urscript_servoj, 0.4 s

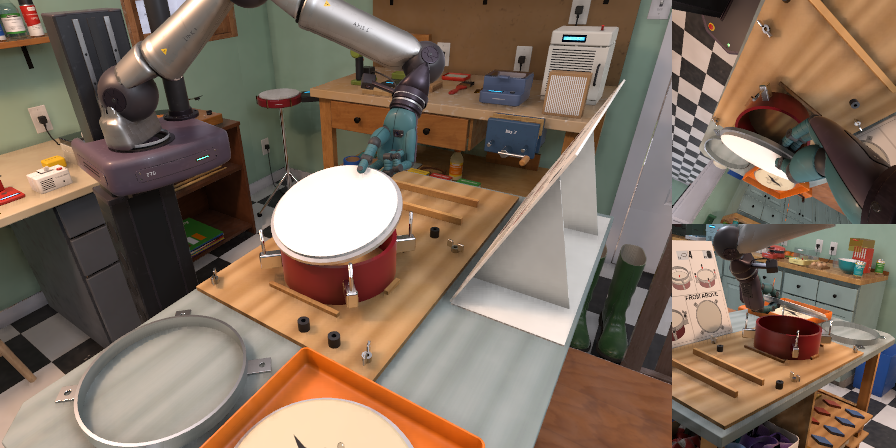R joints -39 55 -1 61 -36 88 -53, 554 190 168, 17 -97 -17, -3 17 -98, 0, tips 14 41 124, 23 52 124, 6 53 125, -10 43 56, -22 42 51. Torso joints 754. Base. Camera 1039 -318 469, -64 58 -50, 69 72 -5
servoj([-0.6735, 0.9630, -0.0205, 1.0564, -0.6317, 1.5363, -0.9222])
rq_move(255)
set_thumb([0.014, 0.041, 0.124])
set_index([0.023, 0.052, 0.124])
set_middle([0.006, 0.053, 0.125])
set_ring([-0.010, 0.043, 0.056])
set_little([-0.022, 0.042, 0.051])
set_torso([0.754])
set_base([0.000, 0.000, 0.0000])

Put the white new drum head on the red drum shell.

servoj([-0.6755, 0.9796, -0.0208, 1.0742, -0.6326, 1.5102, -0.9005])
set_thumb([0.020, 0.086, 0.094])
set_index([0.019, 0.035, 0.115])
set_middle([0.004, 0.031, 0.111])
set_little([-0.021, 0.041, 0.052])
set_base([0.000, 0.000, 0.0001])
